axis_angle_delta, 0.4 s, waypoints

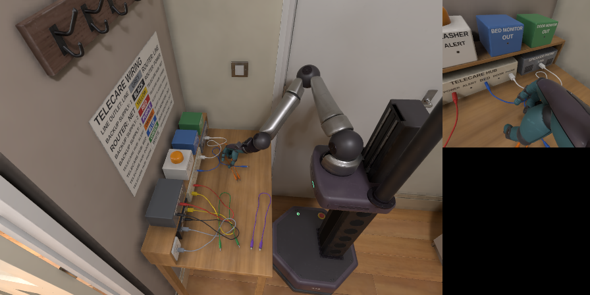R 532 -79 900, 37 33 -87, 67 -75 0, 24, tips 15 20 125, 15 75 126, 6 43 74, -10 40 66, -22 39 60. Base. Camera 394 685 1845, 14 -67 -73, -99 -13 -6

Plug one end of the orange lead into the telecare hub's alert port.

position: -1.8 -0.8 -0.7; rotation: 0.01 0.00 1.00 40.0; gripper: 0.1; thumb: 0.1 2.0 -0.4; index: 0.2 -2.4 -0.4; middle: 0.0 0.0 -0.2; ring: 0.0 0.0 -0.2; little: 0.1 0.0 -0.2
base: 0.0 0.0 0.0
